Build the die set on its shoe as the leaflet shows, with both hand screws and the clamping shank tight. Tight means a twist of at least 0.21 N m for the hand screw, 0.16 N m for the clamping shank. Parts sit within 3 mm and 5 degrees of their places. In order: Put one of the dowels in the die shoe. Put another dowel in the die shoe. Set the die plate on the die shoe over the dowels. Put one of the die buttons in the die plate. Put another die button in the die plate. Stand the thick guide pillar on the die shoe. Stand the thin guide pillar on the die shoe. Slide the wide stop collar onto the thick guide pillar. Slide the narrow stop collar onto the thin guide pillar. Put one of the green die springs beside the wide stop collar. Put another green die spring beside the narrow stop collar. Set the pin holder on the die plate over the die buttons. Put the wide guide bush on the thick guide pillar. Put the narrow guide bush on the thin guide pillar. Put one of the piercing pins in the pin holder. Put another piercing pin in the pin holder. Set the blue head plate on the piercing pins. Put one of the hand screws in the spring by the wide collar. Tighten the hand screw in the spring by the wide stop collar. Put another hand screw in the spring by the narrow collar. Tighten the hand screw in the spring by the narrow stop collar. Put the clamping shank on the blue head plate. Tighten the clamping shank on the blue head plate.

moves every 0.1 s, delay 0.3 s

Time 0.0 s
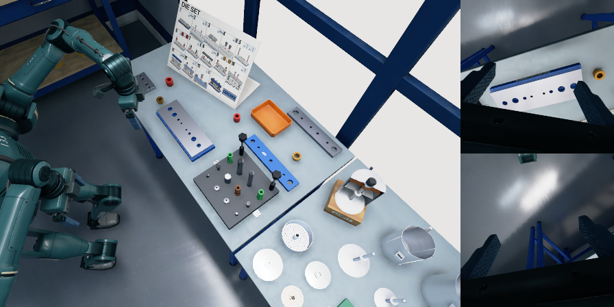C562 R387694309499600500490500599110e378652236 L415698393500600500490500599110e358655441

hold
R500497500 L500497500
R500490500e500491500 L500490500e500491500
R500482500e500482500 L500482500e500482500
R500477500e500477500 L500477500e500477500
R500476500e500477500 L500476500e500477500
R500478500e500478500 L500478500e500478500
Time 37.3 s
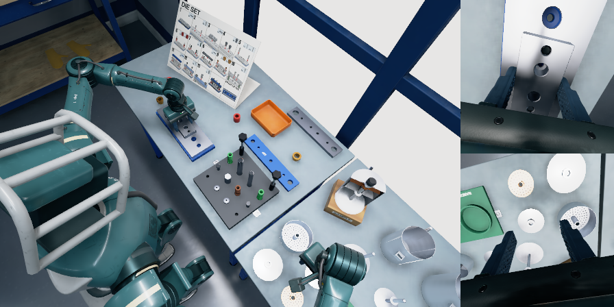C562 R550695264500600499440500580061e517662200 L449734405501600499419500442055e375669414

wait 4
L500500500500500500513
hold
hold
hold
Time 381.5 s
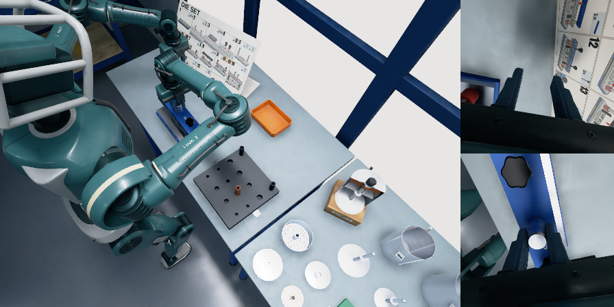C562 R449705405500600500589500546024e498639349 L441716469500600500580500559040e368645460

R501502498500557501500
R501502498500557501500
R500502498500557501500
R500502498500557501500
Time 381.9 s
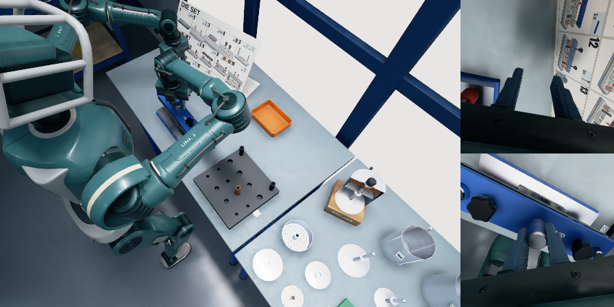C562 R449705405501600500594499466024e497636350 L441716469500600500580500559040e368645460

R500502498500557501500
R500502498500557501500e498491499
R500502498500556501500
R500502498500551501500
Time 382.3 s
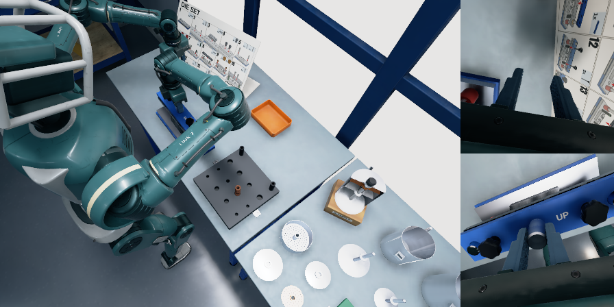C562 R450706405501600500528499404024e496633350 L441716469500600500580500559040e368645460

R500502498500543501500
R500502498500526501500
R500502498500510501500
hold
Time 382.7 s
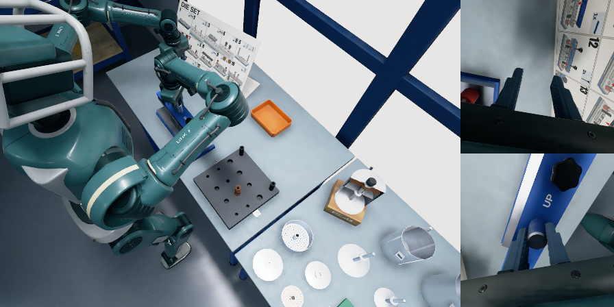C562 R450706405501600499456500410024e494629350 L441716469500600500580500559040e368645460

hold
R500499500500500500500
hold
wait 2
R500500500500500500512
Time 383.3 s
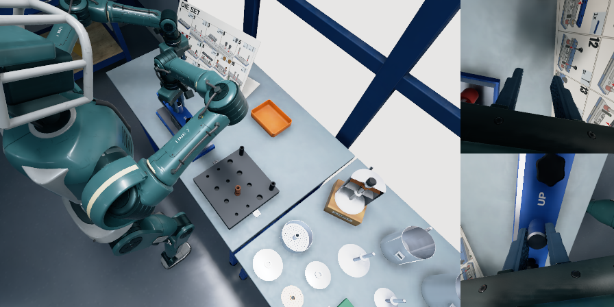C562 R450706405501600499449500414024e494628350 L441716469500600500580500559040e368645460

hold
hold
hold
R500501499500494501500
R500502499501477501500
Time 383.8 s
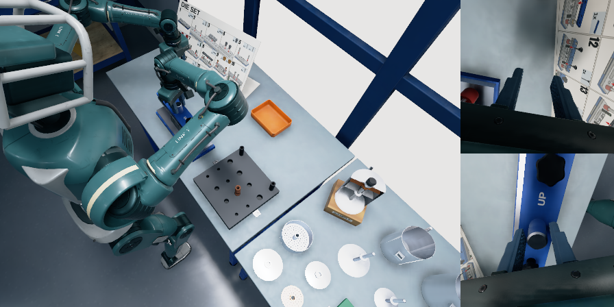C562 R450705405501600499449500414036e494628350 L441716469500600500580500559040e368645460

R500503499501461501500
R501502499500450500500
R500501500500445499500
R500500500500443499500
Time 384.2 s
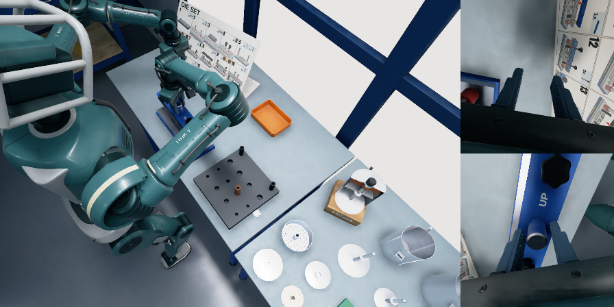C562 R449706405500600500469500405036e496631349 L441716469500600500580500559040e368645460

R500500500500443500500
R500500500500443500500
R500500500501442500500
R500500500500442500500
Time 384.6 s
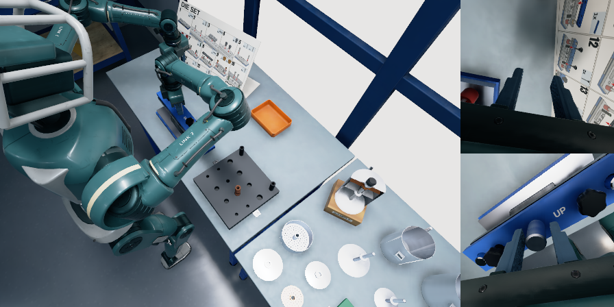C562 R450706405500600500538499408036e496634350 L441716469500600500580500559040e368645460

R501500500500442500500
R500500500500442500500e501504500
R500500500501443500500
R500500500501443500500
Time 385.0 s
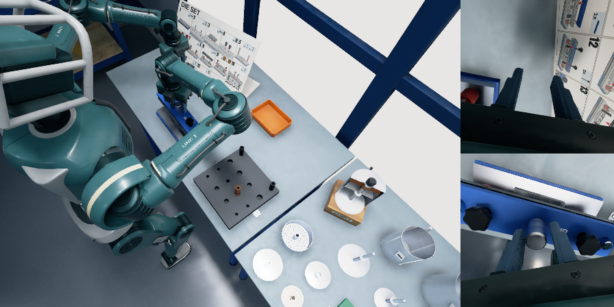C562 R449706405500600499595500468036e498637349 L441716469500600500580500559040e368645460

R500500500500443500500
R500500500500442500500
R500500500500442500500
R500500500500442500500
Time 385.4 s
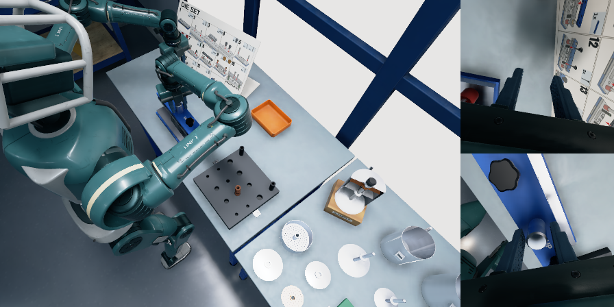C562 R450706405500600500587500550036e498640349 L441716469500600500580500559040e368645460

R500500500501443500500
R500500500501443500500e500501500
R500500500500442499500
R500500500500442499500
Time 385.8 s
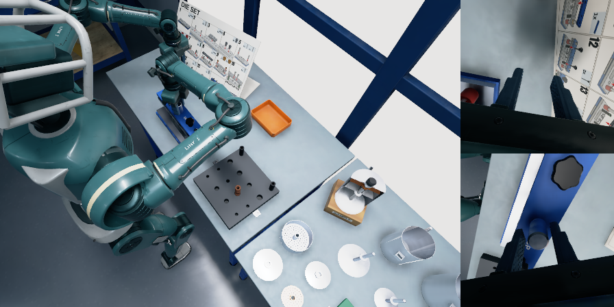C562 R450706405500600499509501600036e499643349 L441716469500600500580500559040e368645460

R500500500500443500500
R500500500500443500500
R500500500500442500500
R500501500500442500500
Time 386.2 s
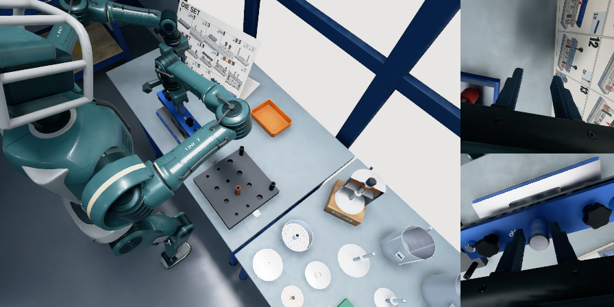C562 R450706405500600500431500572036e499644349 L441716469500600500580500559040e368645460

R500500500500445500500
R500500500501450500500
R500500500501461500464
R500500500500479500500
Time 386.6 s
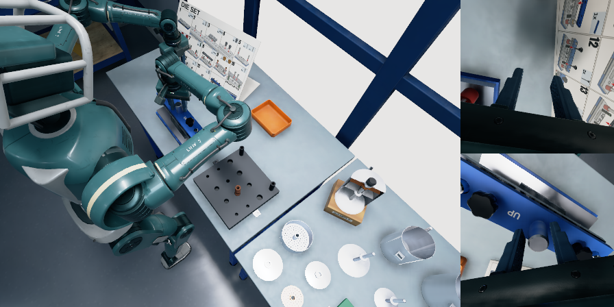C562 R450707405500600499400500496036e499646349 L441716469500600500580500559040e368645460

hold
hold
hold
hold
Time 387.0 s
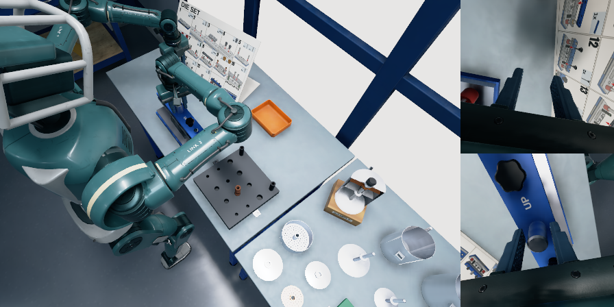C562 R450706405500600500412500452036e500647349 L441716469500600500580500559040e368645460

hold
hold
R500500500500507500500
R500500500500523500500e499496501
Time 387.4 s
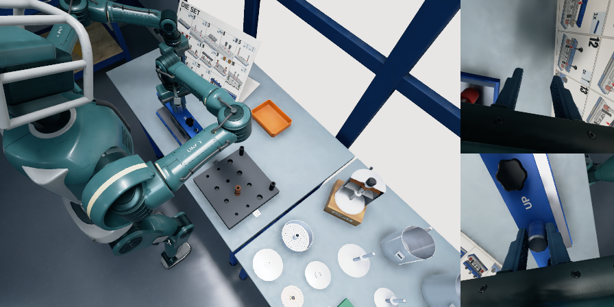C562 R450706405500600500412499452025e499647349 L441716469500600500580500559040e368645460

R500500500500539500500
R500500500500551500500
R501500500499556500500
R501500500499558500500
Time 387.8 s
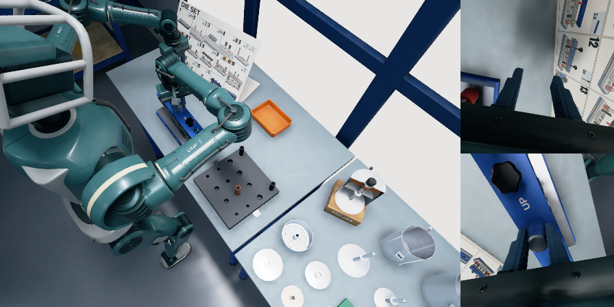C562 R450706405500600500406500465024e499646349 L441716469500600500580500559040e368645460

R501500500499558500500e499494500
R502500500499558501500
R502500500499558501500
R502500500500558501500
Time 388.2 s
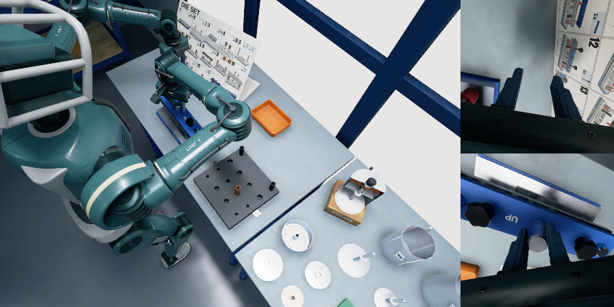C562 R449706405500600500409500542024e499645349 L441716469500600500580500559040e368645460

R502500499500559501500
R502500499500559501500
R502500498500559501500
R502500498500558501500e501495498
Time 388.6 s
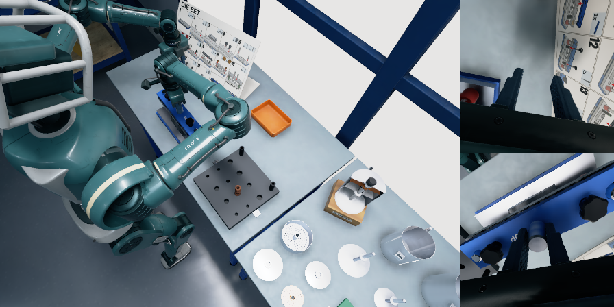C562 R449706405500600500473500596024e499643350 L441716469500600500580500559040e368645460

R502500498500558501500
R502500497500558501500
R502500497500558501500
R502501497500559501500e500493498
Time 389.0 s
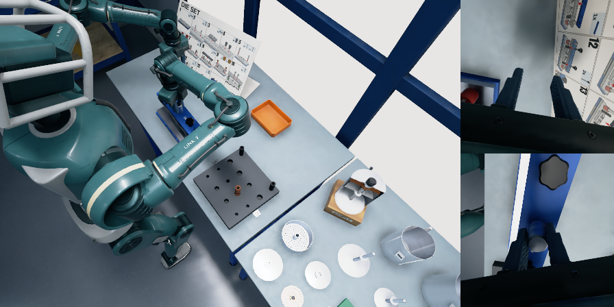C562 R449707406501600500555500583024e498641350 L441716469500600500580500559040e368645460

R501501496500558501500
R501501496500558501500
R500501496500558501500
R500501496500558501500
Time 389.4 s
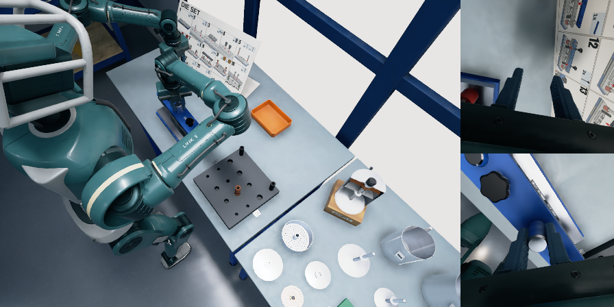C562 R449707406500600500600500501024e497638350 L441716469500600500580500559040e368645460

R500501497500558501500
R499501497500558501500
R499501497500558501500e498490499
R499501497500558501500
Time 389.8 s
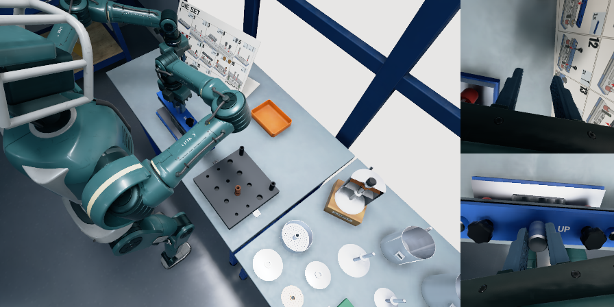C562 R450707406501600500574499433024e497636350 L441716469500600500580500559040e368645460

R499501498500556501500
R498501498500550501500
R498501499500539501500
R499501499500520501500
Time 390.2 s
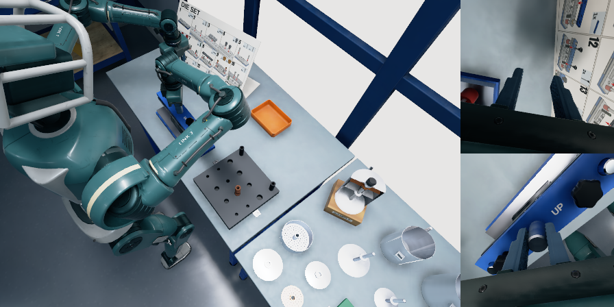C562 R450707405501600500497500400024e496632350 L441716469500600500580500559040e368645460

R499501499500506501500
hold
hold
R499501499500499501512
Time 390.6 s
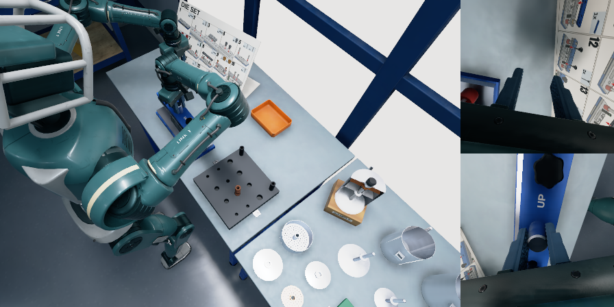C562 R450707405501600499445500417024e495630350 L441716469500600500580500559040e368645460

hold
hold
hold
R500499501501493500500
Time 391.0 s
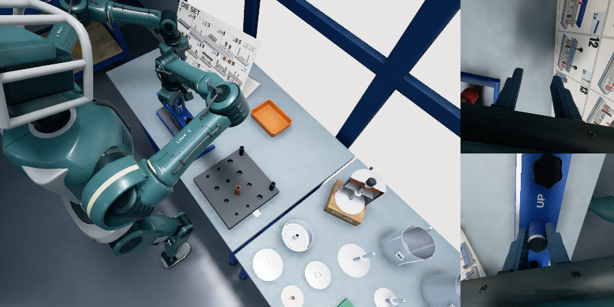C562 R450707405501600499444500417024e495630350 L441716469500600500580500559040e368645460

R500497501501477500500
R500497500500461500500
R500498500500450500500
R500499500500444500500
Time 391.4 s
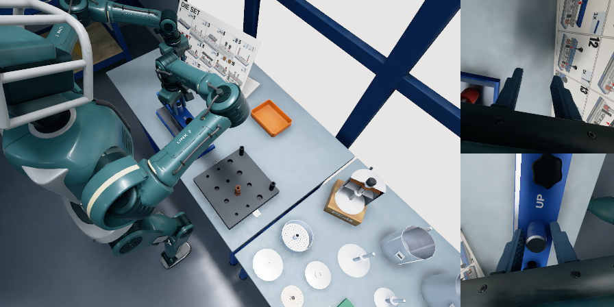C562 R450707405500600500448500415036e495630350 L441716469500600500580500559040e368645460

R500500500500442500500
R500500500500442500500
R500500500501442500500
R500500500501442500500
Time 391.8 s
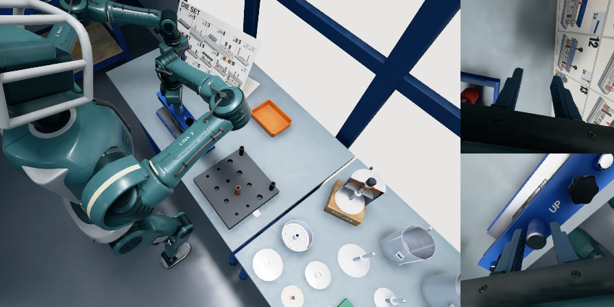C562 R450706405500600500514500401036e497633349 L441716469500600500580500559040e368645460

R500500500500442499500
R501500500500442499500e501504500
R500500500501442500500
R500500500501442500500
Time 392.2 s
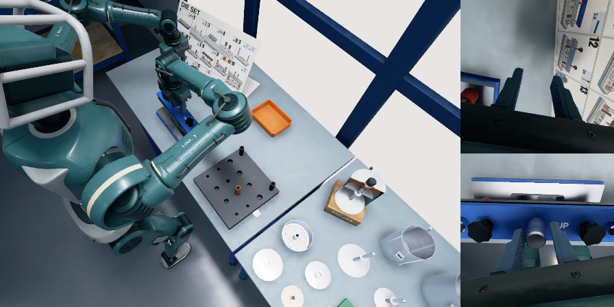C562 R450706405500600500589500455036e498638349 L441716469500600500580500559040e368645460

R500500500500441500500
R500500500500441500500
R500501500500442500500
R500501500500442500500
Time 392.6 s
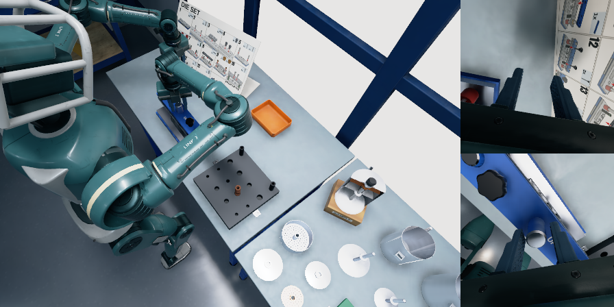C562 R450706405500600500596500528036e498639349 L441716469500600500580500559040e368645460

R500500500500442500500e500501500
R500500500501442500500
R500500500501441500500
R500500500500442499500
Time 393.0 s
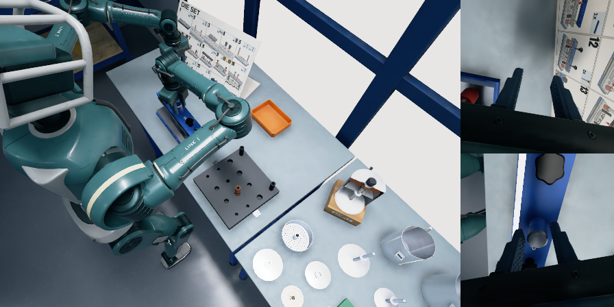C562 R450706405500600499531501595036e499642349 L441716469500600500580500559040e368645460

R500500500500442499500
R499500500500442500500
R500500500500442500500
R500500500500442500500
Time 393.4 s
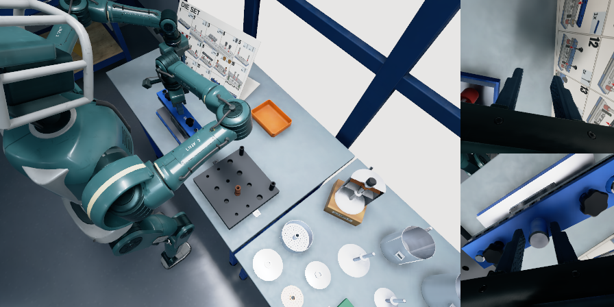C562 R450706405500600500457500590036e499643349 L441716469500600500580500559040e368645460

R500500500500442500500
R500500500501444500500
R501500500501449500500e500499500
R500500500500461499464
